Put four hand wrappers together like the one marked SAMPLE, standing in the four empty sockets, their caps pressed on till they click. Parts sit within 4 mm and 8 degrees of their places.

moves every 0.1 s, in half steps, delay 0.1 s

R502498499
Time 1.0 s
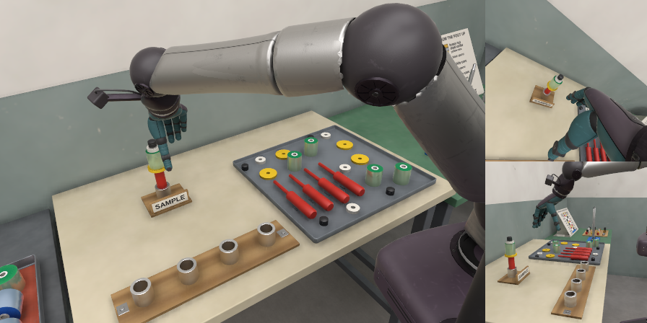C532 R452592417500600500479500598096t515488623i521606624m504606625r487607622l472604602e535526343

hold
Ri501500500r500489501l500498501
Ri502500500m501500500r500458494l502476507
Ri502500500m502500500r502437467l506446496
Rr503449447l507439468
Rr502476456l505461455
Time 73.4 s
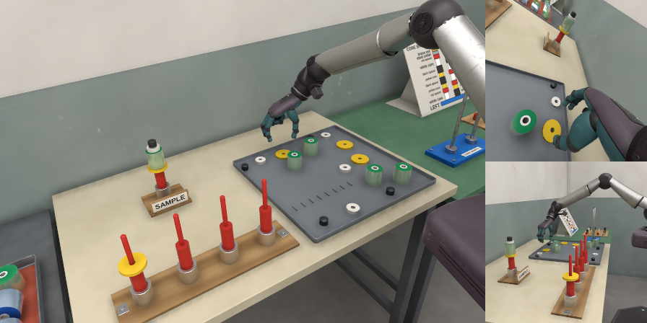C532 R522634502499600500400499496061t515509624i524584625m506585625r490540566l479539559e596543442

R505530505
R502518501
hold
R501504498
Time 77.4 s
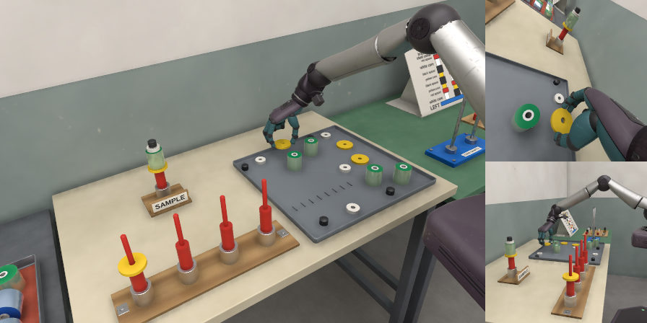C532 R521636500499600500400499494048t515514624i523577626m506577626r490541561l479540555e596545444

R443406387500498500500
R436422375
R433436366500498500500
R430444361
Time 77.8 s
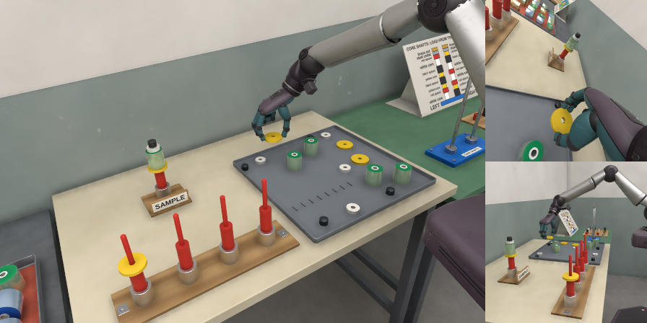C532 R512622484499600500400499493048t515514624i523577626m506577626r490541561l479540555e594532433

R430448359500498500500
R429450357500498500500
R429450357500496500500
R429450355
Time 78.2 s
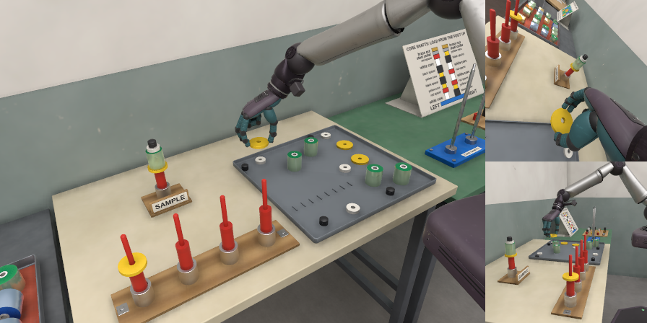C532 R501614462499600500400499492048t515514624i523577626m506577626r490541561l479540555e592523421

R427450356
R426450358e469476421
R428454358500498500500e469480423
R430456359e468484425
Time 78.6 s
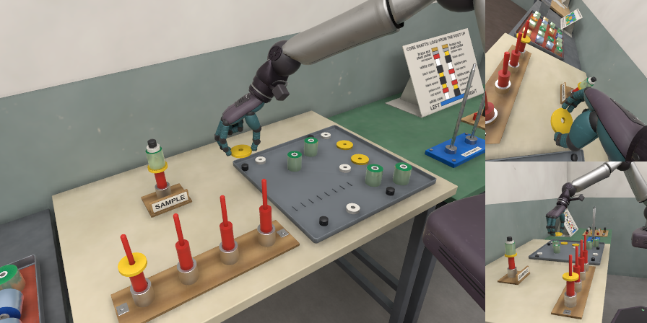C532 R489607440499600501400499491048t515514624i523577626m506577626r490541561l479540555e588518409

R430456359e470490428
R430456359499498502500e469494432
R428454358
R429454355499498502500
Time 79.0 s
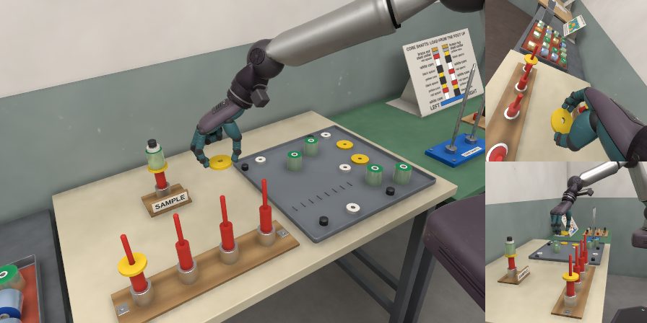C532 R478601418499600500401499490048t515514624i523577626m506577626r490541561l479540555e583516398

R429460357500498500500
R430468359500498500500
R435478371500498500500
R445490388
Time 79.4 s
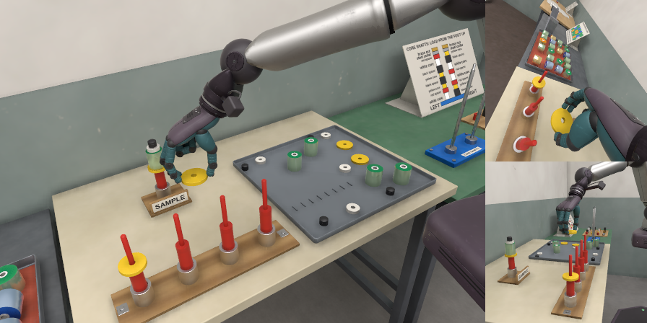C532 R467595397499600500401499489048t515514624i523577626m506577626r490541561l479540555e578516387

R460508417
R475524446
R489530470
R496528484
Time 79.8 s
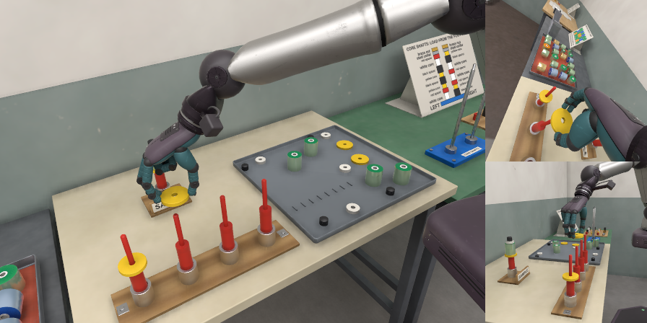C532 R460596384499600500401499488048t515514624i523577626m506577626r490541561l479540555e573519381

R502520494
hold
R502508501
R502504501
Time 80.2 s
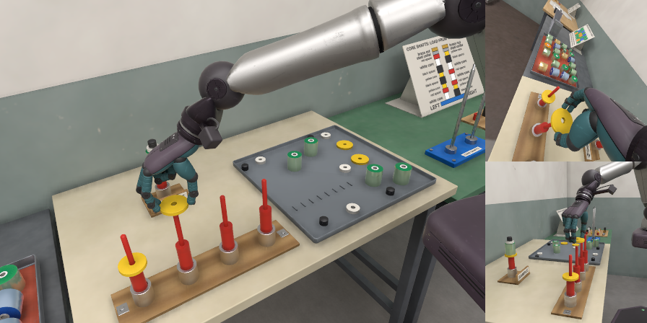C532 R460600383499600500401499488048t515514624i523577626m506577626r490541561l479540555e571520380

R502504501
hold
hold
Ri500497499m500497499r500501499
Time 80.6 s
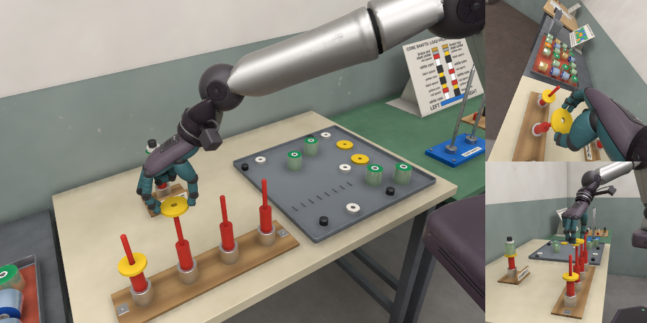C532 R460600383499600500401499488048t515514624i523577626m506577626r490541561l479540555e571521381

hold
R502498501
hold
hold
hold
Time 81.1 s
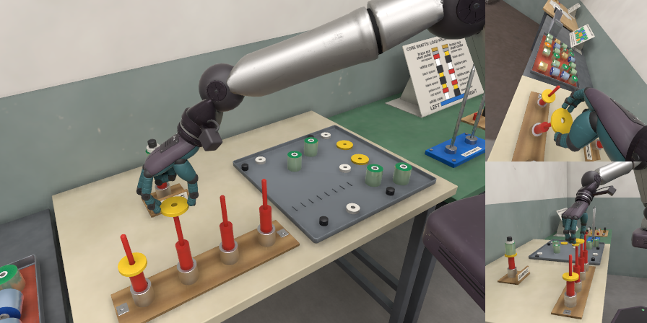C532 R460600383499600500401499488048t515514624i524577625m506577625r490542560l479540555e571521381

R501506498502498499500
R499512498
R497518497
R499518498502500499500
R501516498
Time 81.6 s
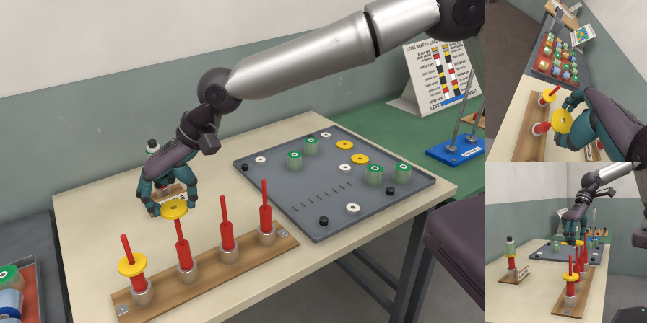C532 R459602383500600501401500487048t515514624i524577625m506577625r490542560l479540555e570521381

R502512499
R502510499
R502508499
hold
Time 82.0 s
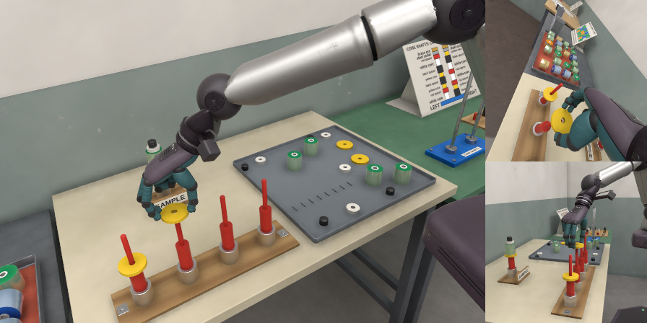C532 R459605383500600502401501488048t515514624i524577625m506577625r490542560l479540555e569522380

hold
R502500499
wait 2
R502512499
R502526499
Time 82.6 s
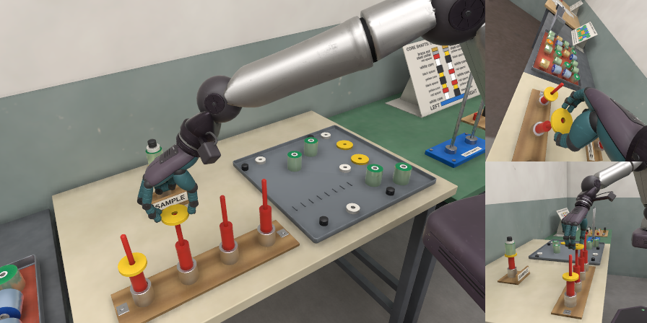C532 R459605383500600502401501488048t515514624i524577625m506577625r490542560l479540555e569522380

R502548499
R500562500
R502570501
R502568501
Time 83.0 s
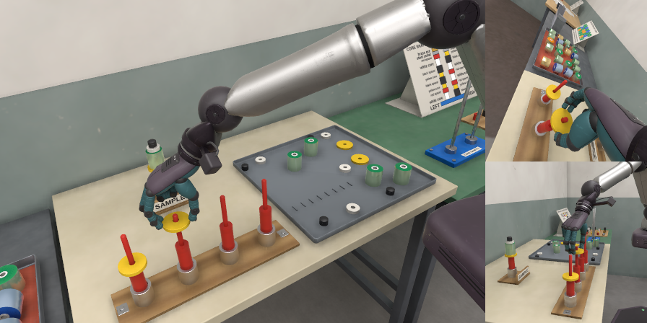C532 R459611383500600502401501487048t515514624i524577625m506577625r490542560l479540555e567524381

R502556501
R502546499
R502532499
R502522499
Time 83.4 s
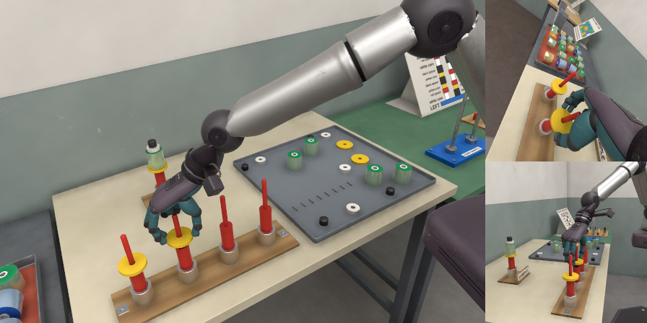C532 R459621383500600502401501488048t515514624i524577625m506577625r490542560l479540555e564527382

R502512499
hold
hold
hold
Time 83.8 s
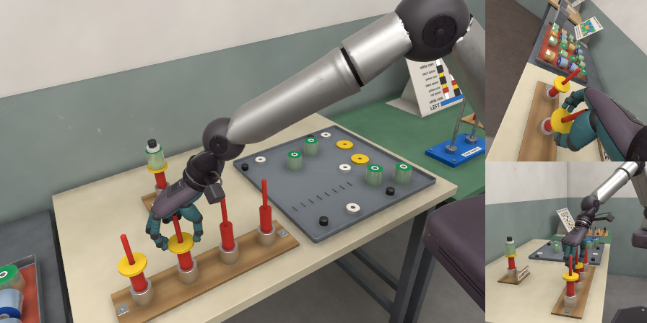C532 R459624383500600502401501488048t515514624i524577625m506577625r490542560l479540555e563528383

Rt501504500i500498500
Rt500501500i500499500m500499500
R502496501500502500500t500499500i500501500m500501500
R504492501t500497500i500503500m500504500
R504482499t500495500i500506500m500506500
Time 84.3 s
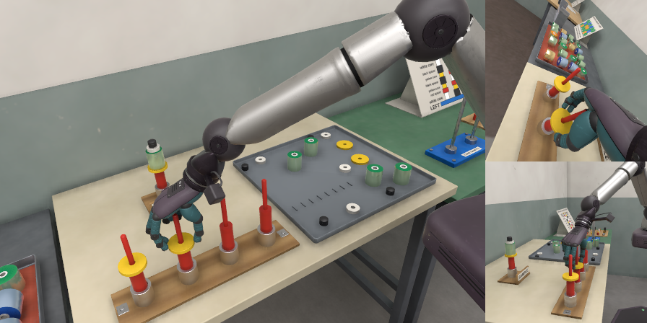C532 R459624383500600502401501488050t515512624i524577625m506578625r490542560l479540555e563528383

R504468499t500495500i500507500m500507500r500500502l500500502
R504444499t500498500r500498503l500499503e516482486
R506418502500502500500r500498503l500499504
R509392506r500499503
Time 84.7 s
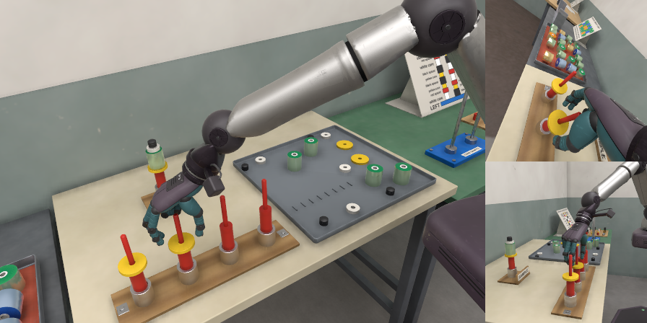C532 R459619383500600502401501488062t515508624i524584625m506585625r490540563l478539557e564527382

R515374514499504502500
R528366526499506502500r500500502
R543366539
R565384557500506500500r500500501
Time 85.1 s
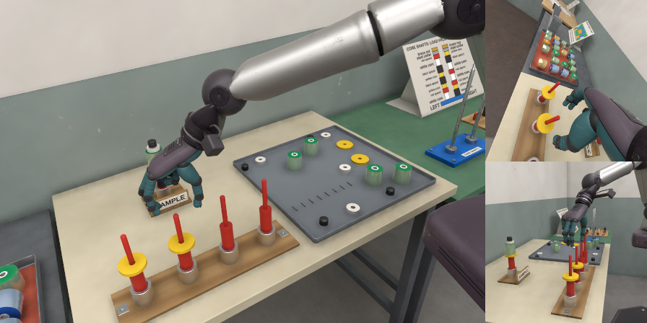C532 R462600385500600501400500491062t515508624i524585625m506585625r490540565l478539559e571521380

R585412570500506500500
R599450585501506498500
R610484592500506500500
R613514595498506499500
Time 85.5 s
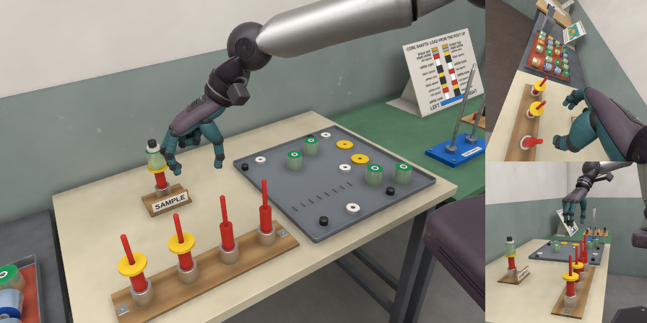C532 R474587396500600502400500494062t515508624i524585625m506585625r490540566l478539559e584512382

R614532593498506499500e565474520
R612540590
R610542590500506500500
R610544592500506500500
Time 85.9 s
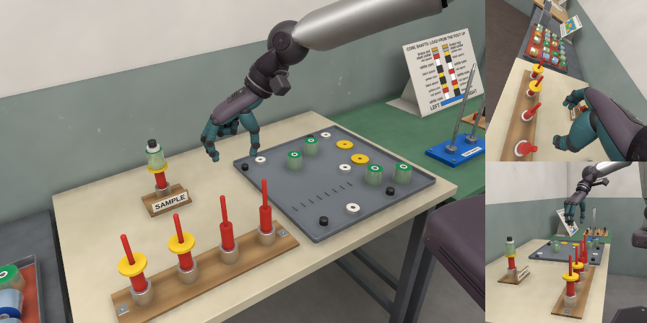C532 R491592411500600501400500497062t515508624i524585625m506585625r490540566l478539559e595508386

R610546592500506500500
R612548590501506498500
R612546590501506498500
R612546590500506500500
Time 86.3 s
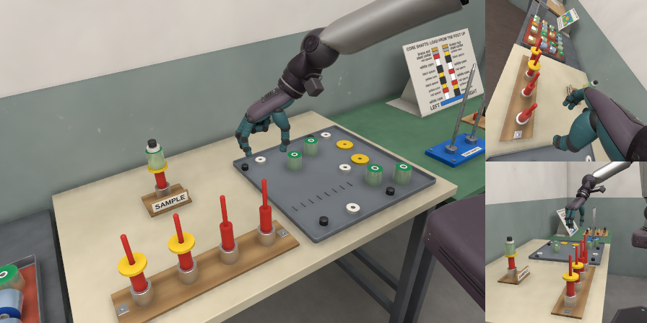C532 R507599425500600501400500500062t515508624i524585625m506585625r490540566l478539559e602506390

R612546592500506500500
R614546591500506500500
R614544591500506500500
R614544591500506500500e518506534
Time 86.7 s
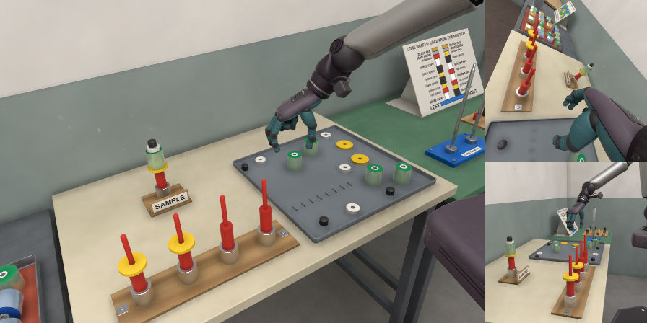C532 R525606440500600501400500503062t515508624i524585625m506585625r490540566l478539559e608505394

R613544595500506500500e512508539
R613544597500506500500
R612544599500506500500
R613544597500506500500
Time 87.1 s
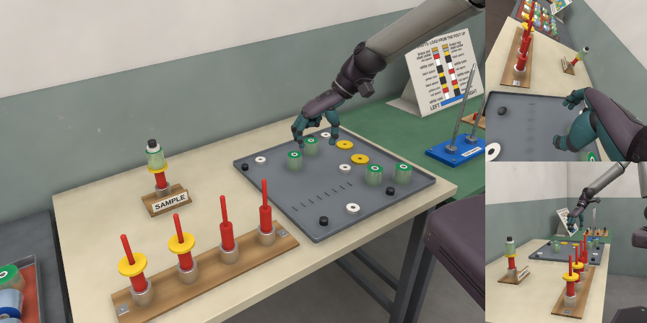C532 R541613455499600500400499506062t515508624i524585625m506585625r490540566l478539559e610506400

R611546594500506500500
R612546592500506500500
R612548590500506500500
R612550590
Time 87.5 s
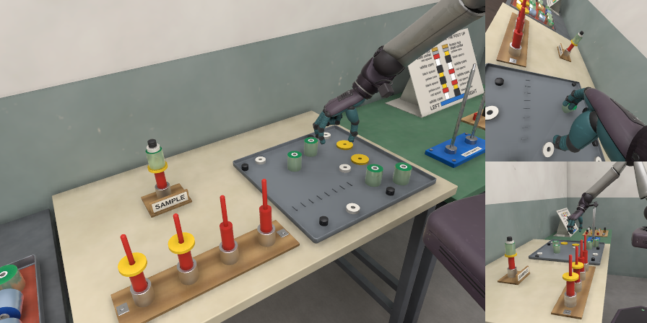C532 R558621470499600500400499510062t515508624i524585625m506585625r490540566l478539559e613510410

R610554590500506500500
R600558581e521544574
R589560570502506501500e521544568
R569558552
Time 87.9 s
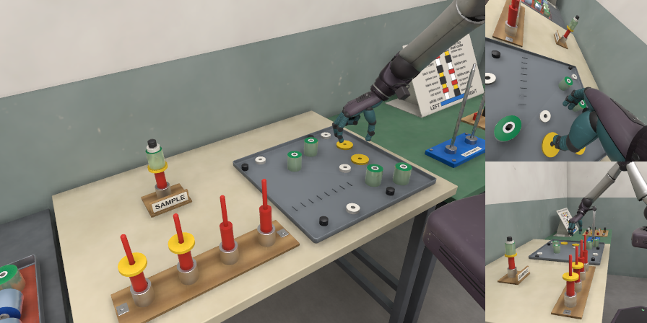C532 R574629483499600500401499512062t515508624i524585625m506585625r490540566l478539559e617515421

R550556536
R530548520500502500500
R514540508
R506528502
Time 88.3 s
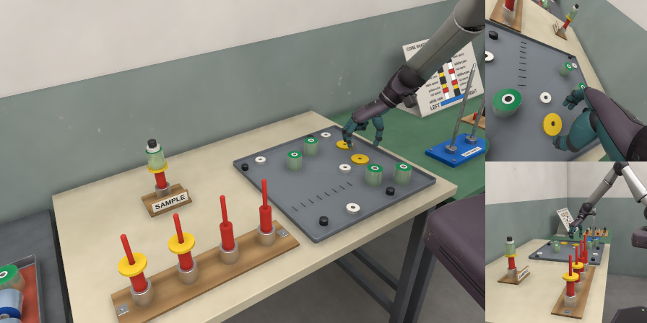C532 R582638490499600500401499514062t515508624i524585625m506585625r490540566l478539559e619521429

R502520501
hold
hold
hold
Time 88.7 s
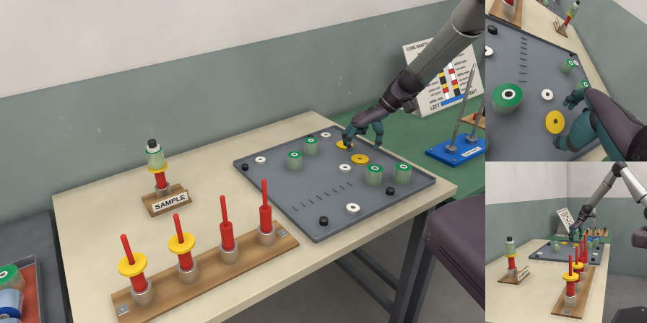C532 R582641490499600500401499514062t515508624i524585625m506585625r490540566l478539559e620523432

hold
R501508498
R498520499
R498534499
R496544499
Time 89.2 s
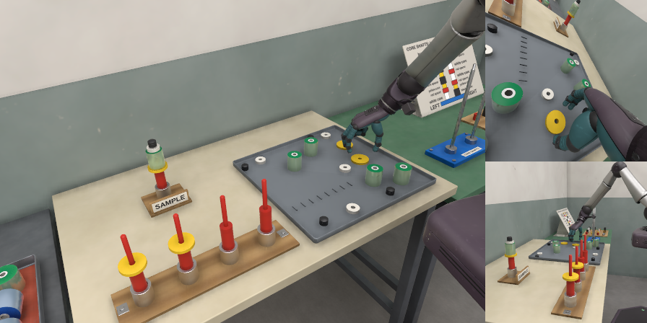C532 R582643490499600500401499514062t515508624i524585625m506585625r490540566l478539559e620524433

R498542499
R498536499
R500524500
R501516498
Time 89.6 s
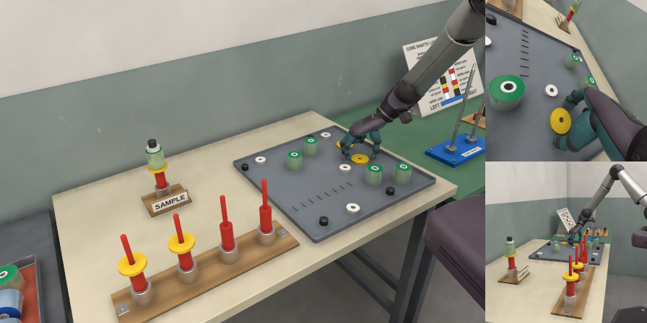C532 R581649490499600500401499514062t515508624i524585625m506585625r490540566l478539559e620528437

hold
hold
hold
Rt500506500i500495500m500495500
R501502496500498500500
